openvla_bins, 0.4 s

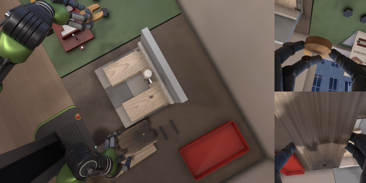R -56 215 730, 27 -15 95, -48 -88 0, 89, tips 0 -52 145, 12 53 147, -12 54 147. L -171 -259 626, 56 -26 78, -60 -78 17, 26, tips 0 24 145, 12 -35 146, -12 -3 139. Base. Camera 1708, 1 -5 -100

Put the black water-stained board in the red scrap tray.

192 154 110 128 128 128 149 128 128 128 128 128 128 128 128 128 128 128 128 128 128 128 22 128 128 128 128 128 128 128 128 128 128 128 128
